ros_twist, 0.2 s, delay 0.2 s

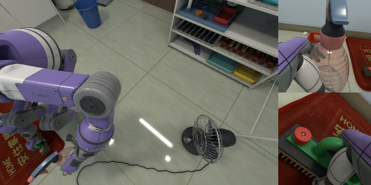R 339 -230 22, -6 0 -100, 84 -54 -5, 46, tips 17 11 124, 21 72 125, 4 72 125, -13 71 121. L 359 249 365, -18 -58 -79, -96 27 2, 81, tips 16 -1 124, 21 -96 125, 4 -97 125, -12 -91 121. Base. Camera 286 632 1013, -43 -10 -90, -10 99 -6

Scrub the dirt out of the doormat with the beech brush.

right_twist: {linear: {x: 0.130, y: 0.182, z: -0.001}, angular: {x: 0.00, y: 0.00, z: 0.00}}
right_gripper: {position: 0.031}
right_thumb: {thumb_x: 0.000, thumb_y: 0.000, thumb_z: 0.000}
right_index: {index_x: 0.000, index_y: 0.000, index_z: 0.000}
right_middle: {middle_x: 0.000, middle_y: 0.000, middle_z: 0.000}
right_ring: {ring_x: 0.000, ring_y: 0.000, ring_z: 0.000}
left_twist: {linear: {x: 0.000, y: 0.000, z: 0.000}, angular: {x: 0.00, y: 0.00, z: 0.00}}
left_gripper: {position: 0.066}
left_thumb: {thumb_x: 0.000, thumb_y: 0.000, thumb_z: 0.000}
left_index: {index_x: 0.000, index_y: 0.000, index_z: 0.000}
left_middle: {middle_x: 0.000, middle_y: 0.000, middle_z: 0.000}
left_ring: {ring_x: 0.000, ring_y: 0.000, ring_z: 0.000}
cmd_vel: {linear: {x: -0.001, y: -0.001}, angular: {z: -0.01}}
